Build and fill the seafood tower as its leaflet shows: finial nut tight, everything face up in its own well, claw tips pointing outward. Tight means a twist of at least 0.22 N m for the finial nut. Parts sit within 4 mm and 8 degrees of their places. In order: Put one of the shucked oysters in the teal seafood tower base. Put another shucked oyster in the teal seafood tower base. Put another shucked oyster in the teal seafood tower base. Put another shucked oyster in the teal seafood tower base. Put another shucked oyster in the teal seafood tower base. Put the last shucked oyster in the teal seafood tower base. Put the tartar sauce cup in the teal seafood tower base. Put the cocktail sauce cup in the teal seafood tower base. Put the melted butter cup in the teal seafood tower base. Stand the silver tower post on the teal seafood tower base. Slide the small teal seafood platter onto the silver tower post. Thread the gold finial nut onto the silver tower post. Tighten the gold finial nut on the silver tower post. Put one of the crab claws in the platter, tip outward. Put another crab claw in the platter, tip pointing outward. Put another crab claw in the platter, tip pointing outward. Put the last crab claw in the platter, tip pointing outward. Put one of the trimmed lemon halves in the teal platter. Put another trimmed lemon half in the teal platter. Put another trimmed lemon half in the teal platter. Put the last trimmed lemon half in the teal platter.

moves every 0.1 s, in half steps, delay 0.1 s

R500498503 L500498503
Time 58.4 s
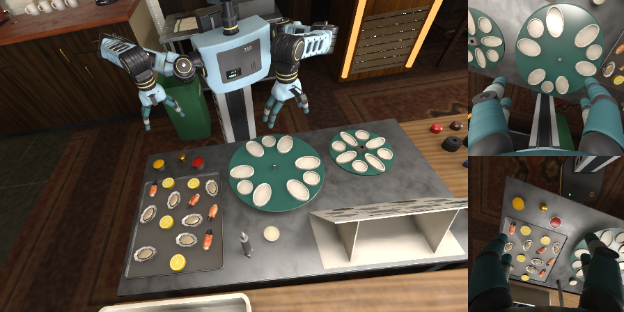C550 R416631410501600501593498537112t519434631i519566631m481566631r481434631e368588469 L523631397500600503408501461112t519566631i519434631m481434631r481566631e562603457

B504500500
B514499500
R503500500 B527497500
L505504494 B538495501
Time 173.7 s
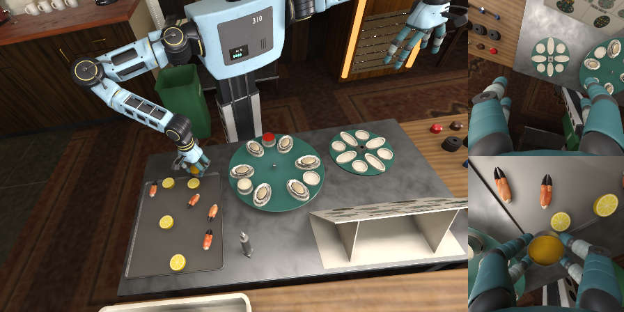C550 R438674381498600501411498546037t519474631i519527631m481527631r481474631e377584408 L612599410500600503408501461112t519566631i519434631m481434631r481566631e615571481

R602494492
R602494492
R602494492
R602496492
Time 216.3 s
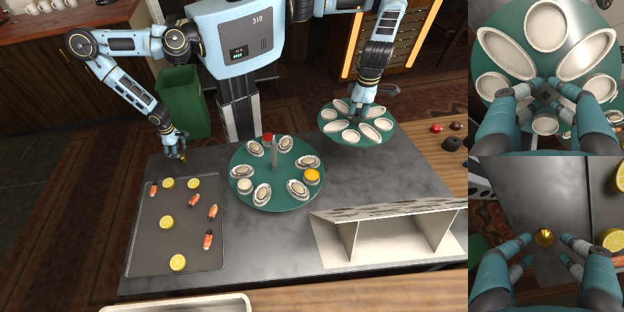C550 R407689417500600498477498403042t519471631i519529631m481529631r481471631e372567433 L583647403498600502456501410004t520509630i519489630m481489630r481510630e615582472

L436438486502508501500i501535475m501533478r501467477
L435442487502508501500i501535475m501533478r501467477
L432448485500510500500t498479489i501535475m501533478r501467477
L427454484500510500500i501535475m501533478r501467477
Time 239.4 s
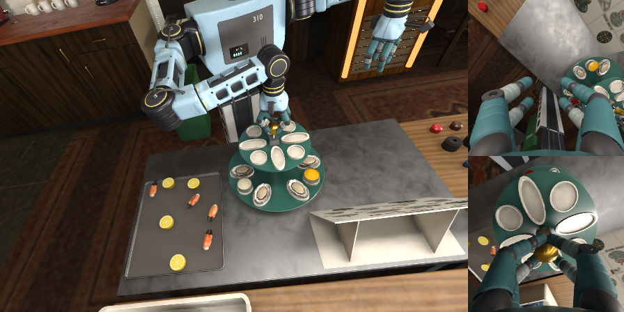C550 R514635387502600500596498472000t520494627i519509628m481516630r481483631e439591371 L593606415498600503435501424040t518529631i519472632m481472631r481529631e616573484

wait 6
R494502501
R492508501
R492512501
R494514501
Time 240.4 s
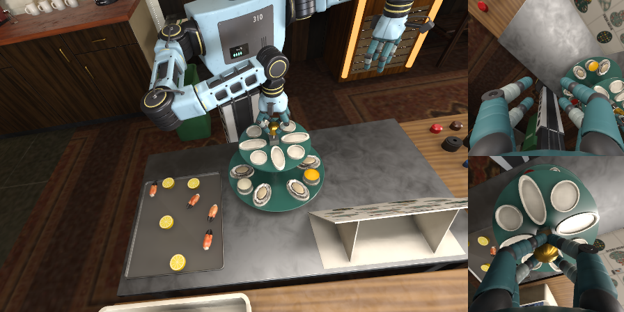C550 R513636387502600500596498472000t520494627i519509628m481516630r481483631e438592371 L593606415498600503435501424040t518529631i519472632m481472631r481529631e616573484

R494512501
R496510502
R496508502
R497506500
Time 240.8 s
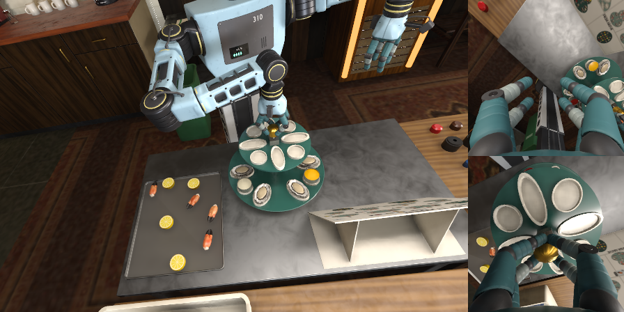C550 R513638387502600500596498472000t520494627i519509628m481516630r481483631e438593371 L593606415498600503435501424040t518529631i519472632m481472631r481529631e616573484

R497504500
hold
hold
hold
R498500503
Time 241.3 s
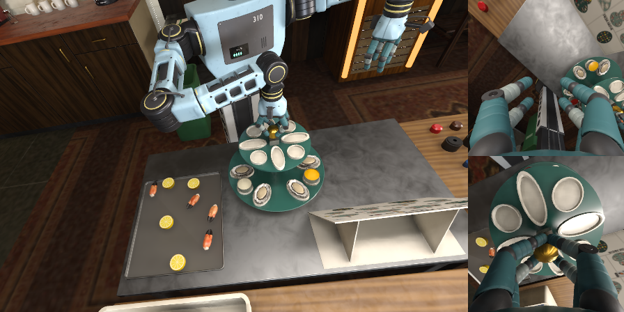C550 R513639387502600500596498472000t520494627i519509628m481516630r481483631e437593371 L593606415498600503435501424040t518529631i519472632m481472631r481529631e616573484

R499500504
R499502504
R499504504
R499504502
R499504502
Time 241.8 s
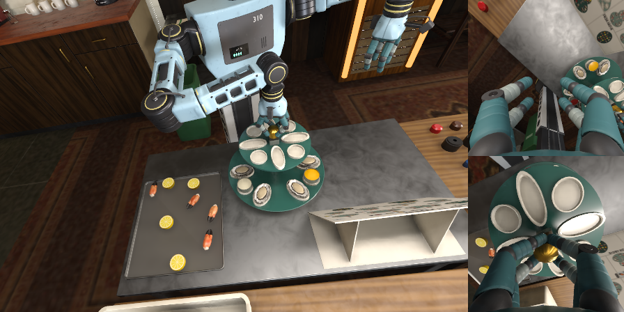C550 R513639387502600500596498472000t520494627i519509628m481516630r481483631e438593371 L593606415498600503435501424040t518529631i519472632m481472631r481529631e616573484

hold
hold
R499502502500516500500
R497504500500534500500
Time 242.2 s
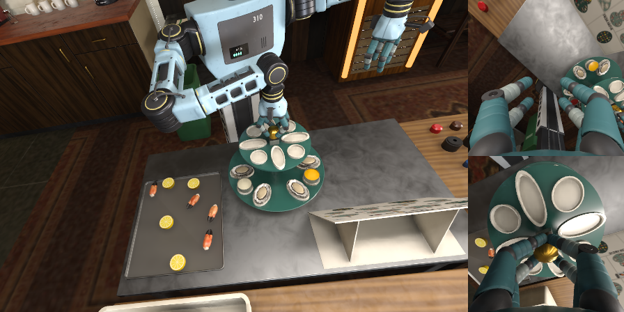C550 R513640387502600500596498472000t520494627i519509628m481516630r481483631e438593371 L593606415498600503435501424040t518529631i519472632m481472631r481529631e616573484

R497504500500554500500
R499504502500570500500
R499504502500584500500
R499504502500592500500
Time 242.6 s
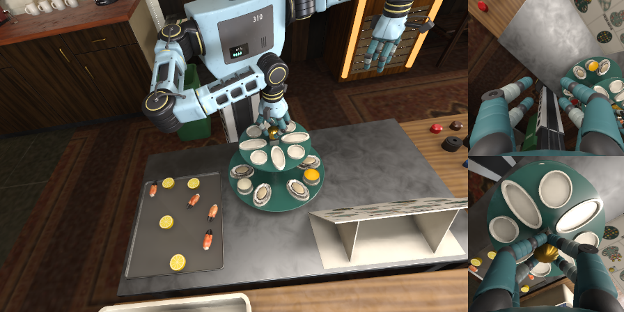C550 R513640386501600499582498443000t520494627i519509628m481516630r481483631e438594371 L593606415498600503435501424040t518529631i519472632m481472631r481529631e616573484

R499504502501596498500e500504500
R499504502501598498500
R499504502501600498500
R497504500501600498500
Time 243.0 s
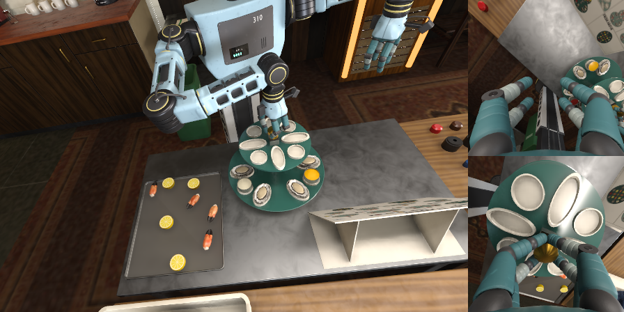C550 R513640386501600498540498409000t520494627i519509628m481516630r481483631e438595371 L593606415498600502435501424040t518529631i519472632m481472631r481529631e616573484

R498504499501600498500
R498504499501598498500
R499504502501594498500
R499504502500588500500
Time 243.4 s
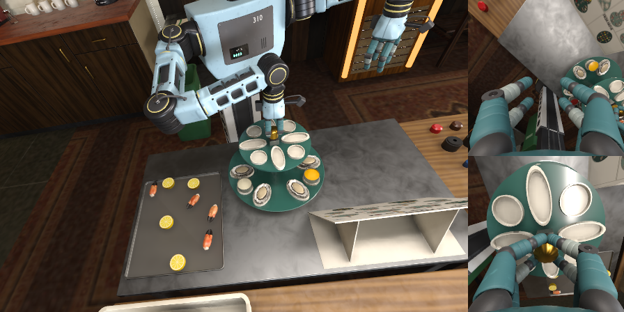C550 R512640386500600498485498401000t520494627i519509628m481516630r481483631e438596371 L593606415498600502435501424040t518529631i519472632m481472631r481529631e616573484

R499504502500576500500
R499504502500562500500
R499504502501540498500
hold
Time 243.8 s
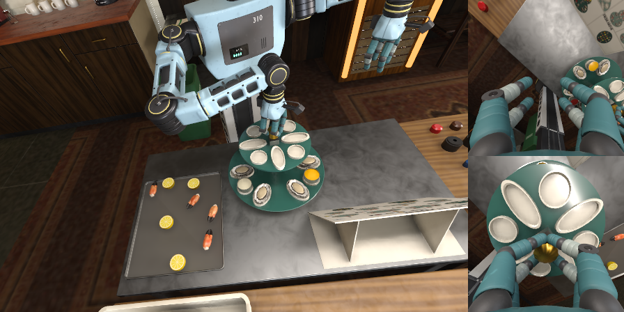C550 R511640386499600499445498416000t520494627i519509628m481516630r481483631e439597372 L593606415498600503435501424040t518529631i519472632m481472631r481529631e616573484

hold
hold
R499504502498500499500
hold
hold
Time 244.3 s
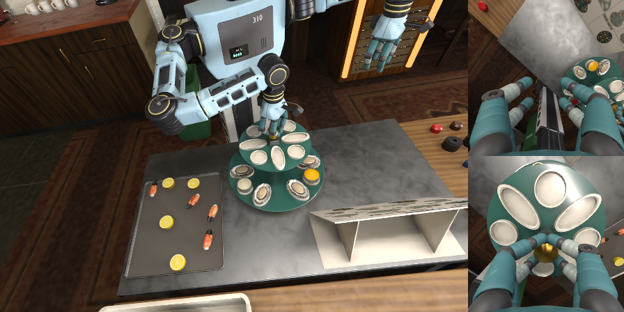C550 R511640386499600499441499419000t520494627i519509628m481516630r481483631e439597372 L593606415498600503435501424040t518529631i519472632m481472631r481529631e616573484

R499504502500516500500
R497504500500534500500
R497506500500556500500
R497506500500572497500e496498499
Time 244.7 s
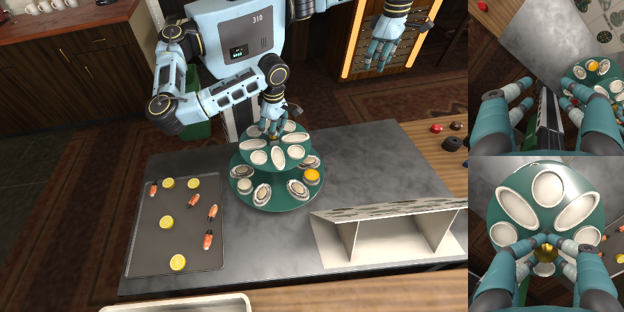C550 R511640386498600499432498426000t520494627i519509628m481516630r481483631e439598372 L593606415498600503435501424040t518529631i519472632m481472631r481529631e616573484

R497506500500586497500e494490498
R498504499498594499500
R498504499498598499500
R497504498497600500500
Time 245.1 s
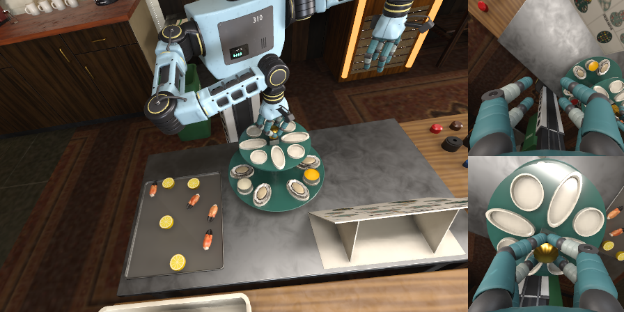C550 R511640387498600500408498460000t520494627i519509628m481516630r481483631e438596372 L593606415498600502435501424040t518529631i519472632m481472631r481529631e616573484

R497504498496602499500
R497504500496602499500
R497504500497602500500
R497504500497600500500e500496500
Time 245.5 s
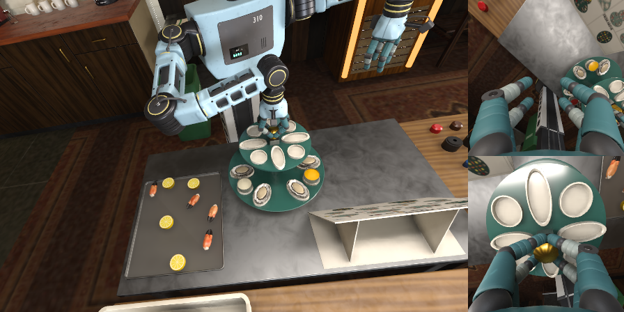C550 R511640387499600501401498517000t520494627i519509628m481516630r481484631e438598372 L593606415498600503435501424040t518529631i519472632m481472631r481529631e616573484

R496504499496596502500e500484497
R494504501496590502500
R494504501498578503500
R496504502499562502500
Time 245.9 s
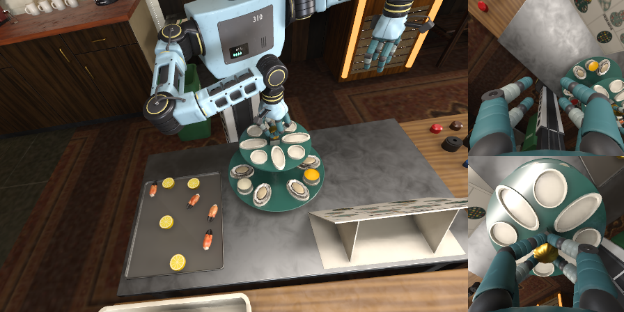C550 R511640388499600502425498567000t520494627i519509628m481516630r481483631e437597372 L593606415498600503435501424040t518529631i519472632m481472631r481529631e616573484

R497504500499540502500
hold
hold
R496504502498502503500
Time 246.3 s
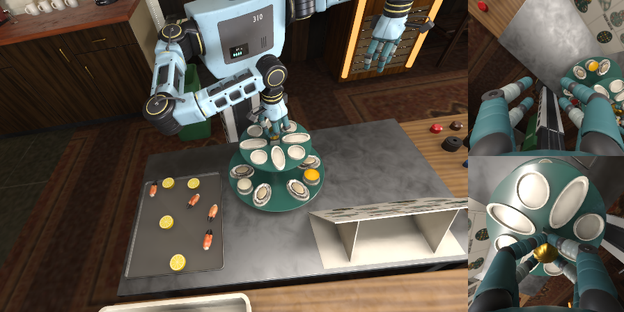C550 R512640388500600502446498584000t520494627i519509628m481516630r481483631e437597372 L593606415498600503435501424040t518529631i519472632m481472631r481529631e616573484

hold
hold
R497504500498514503500
R494504501500532503500
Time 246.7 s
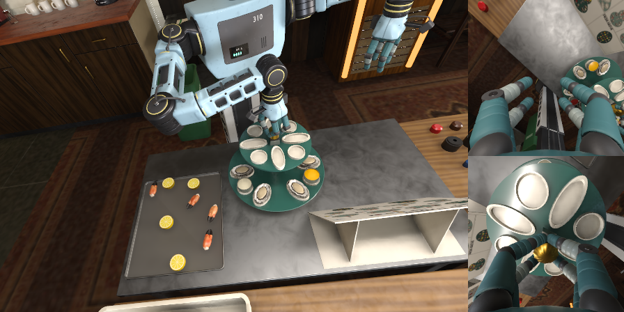C550 R512640388500600502447499585000t520494627i519509628m481516630r481483631e437597372 L593606415498600503435501424040t518529631i519472632m481472631r481529631e616573484

R494504501500552503500
R494504501500566503500
R496504502499578504500
R495504504499588504500
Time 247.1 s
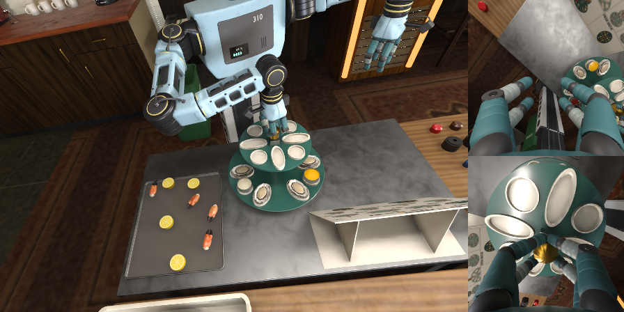C550 R512640388501600502469498595000t520494627i519509628m481516630r481483631e437598372 L593606415498600503435501424040t518529631i519472632m481472631r481529631e616573484

R495504504499592504500e504494498
R495504504500594503500e502482494
R495504504500594503500
R493504503500592503500
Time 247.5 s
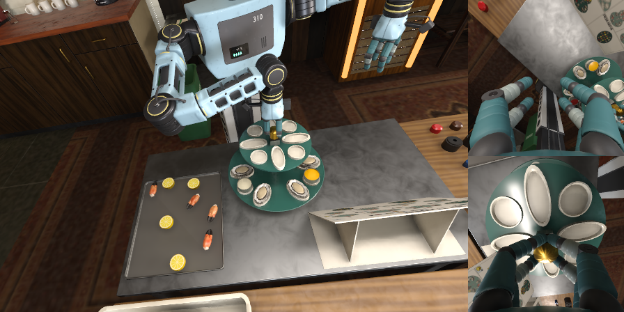C550 R513640388501600502520498598000t520494627i519509628m481516630r481483631e437597372 L593606415498600503435501424040t518529631i519472632m481472631r481529631e616573484

R495504504502588504500
R496504502503582502500
R496504502503572502500
R496504502503558502500
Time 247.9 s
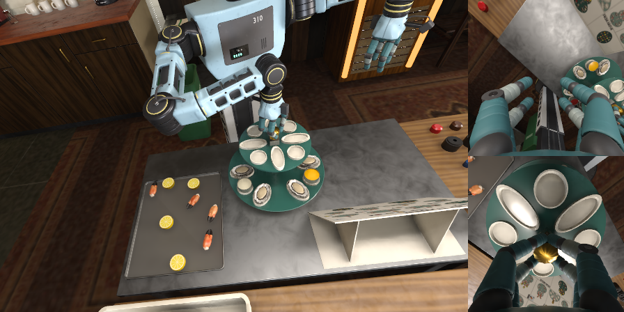C550 R513640388502600500565498576000t520494627i519509628m481516630r481483631e437597372 L593606415498600502435501424040t518529631i519472632m481472631r481529631e616573484

R496504502503536502500
R496504502503518502500
hold
hold
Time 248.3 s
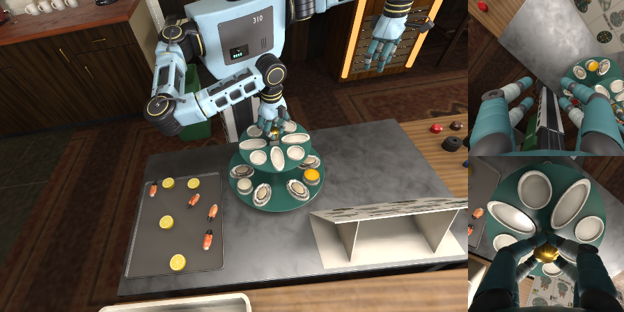C550 R513640388502600500582498557000t520494627i519509628m481516630r481483631e437598372 L593606415498600503435501424040t518529631i519472632m481472631r481529631e616573484

hold
R498502503t499514492i500473482m500467480r500535478
R498500503503498502500t499506497i500483490m500476488r500526487
R499498502503480502500t499489502i500504500m500497498r500505497
R500498500502456501500t498477504i500519503m500512501r500489500
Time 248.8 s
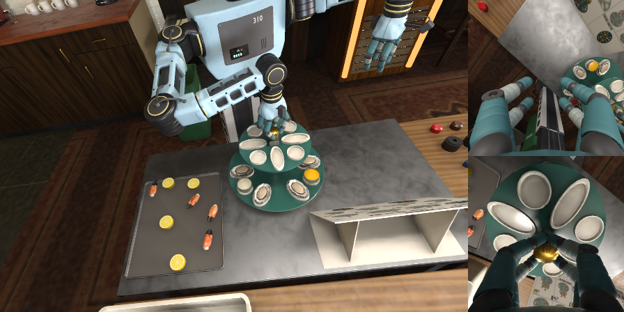C550 R513640388502600500582498557000t520494627i519509628m481516630r481483630e438598372 L593606415498600503435501424040t518529631i519472632m481472631r481529631e616573484

R500500500502428501500t498475504i500523503m500515502r500487501
R499500502502408501500t499478503i500523503m500516502r500486501
R497500500502390501500t499492501i500512501m500509501r500492501
R497500500500380500500t500499500i500503500m500503500r500497500
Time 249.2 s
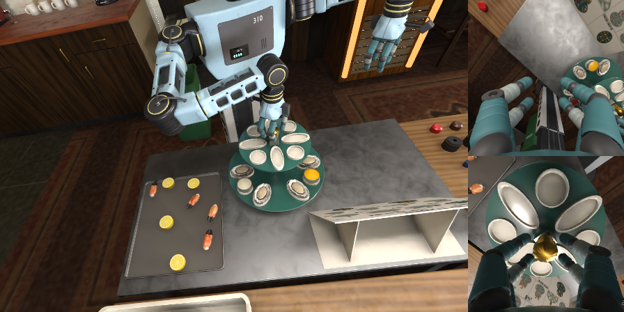C550 R513640388501600502552498585047t519468631i519530631m481530631r481470631e438597372 L593606415498600503435501424040t518529631i519472632m481472631r481529631e616573484

R497500500500374500500t500503500i500498500m500499500r500501500
R497498500500372500500r500501500
R496498502500370500500
R496498502500370500500
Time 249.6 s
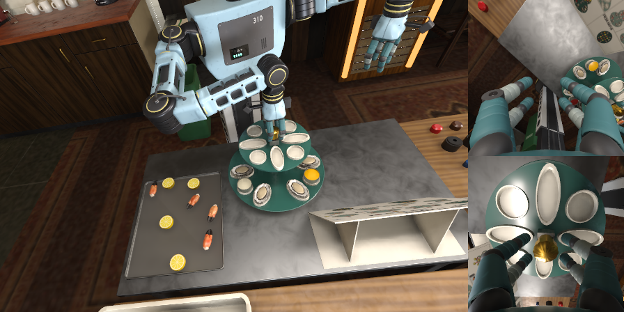C550 R512640388499600502482498598045t519469631i519531631m481530631r481470631e438595371 L593606415498600503435501424040t518529631i519472632m481472631r481529631e616573484

R496500502500370500500
R497500500500370500500
R497500500500370500500
R499498502501370498500
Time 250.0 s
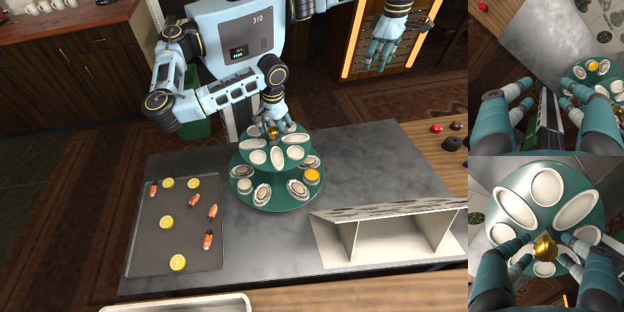C550 R511640388498600501420498559044t519470631i519530631m481530631r481470631e438594371 L593606415498600503435501424040t518529631i519472632m481472631r481529631e616573484

R499498502501370498500
R497498500501372498500
R497500500498372499500
R496500502498370499500
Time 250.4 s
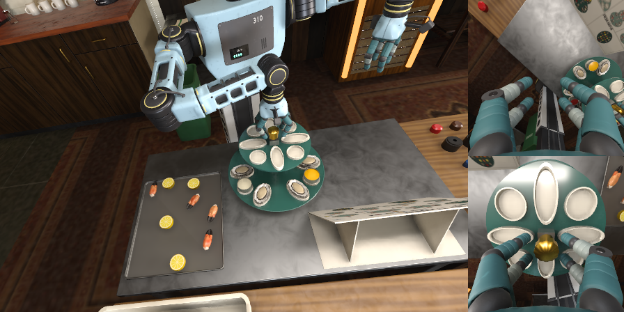C550 R511640387498600500401498488044t519470631i519530631m481530631r481470631e438592371 L593606415498600503435501424040t518529631i519472632m481472631r481529631e616573484

R496500502500370500500
R497498500500370500500
R499498502500370500500
R499498502501370498500
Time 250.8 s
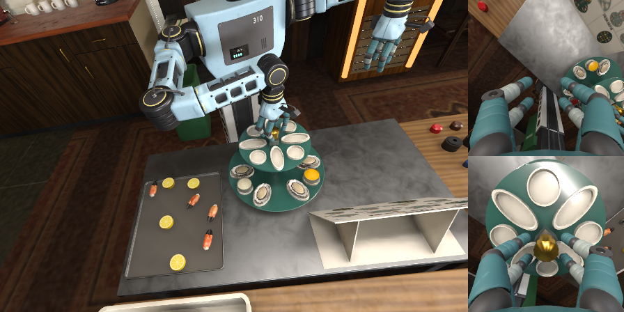C550 R511640386499600498436498423044t519470631i519530631m481530631r481470631e438591371 L593606415498600503435501424040t518529631i519472632m481472631r481529631e616573484

R498500503501370498500
R497500500500370500500
R497500500500370500500
R497498500500372500500
